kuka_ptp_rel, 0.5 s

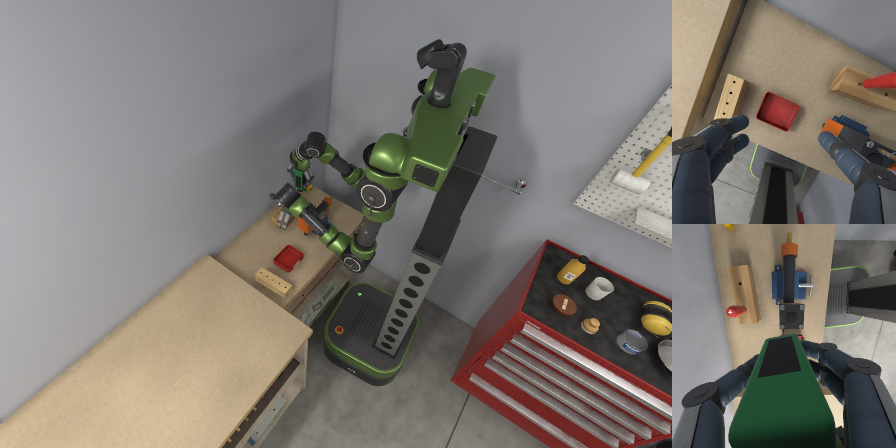R joints -33 16 117 -22 -100 -156, 496 5 1127, -3 -1 -100, -100 3 3, 36, tips 0 -27 144, 12 25 146, -12 27 146. L joints -3 -2 120 35 -95 113, 482 144 1024, 17 4 -98, 23 -97 0, 76, tips 0 47 146, 12 -46 147, -12 -46 147. Torso joints 750. Base. Camera -116 1002 2218, 25 -60 -76, -88 -47 8

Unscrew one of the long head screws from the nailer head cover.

R: PTP_REL {A1 0.17, A2 -1.64, A3 -1.48, A4 0.36, A5 2.88, A6 0.88}
R: GRIP(21.0)
L: PTP_REL {A1 0.00, A2 0.03, A3 -0.05, A4 0.00, A5 0.00, A6 0.00}
L: GRIP(76.1)
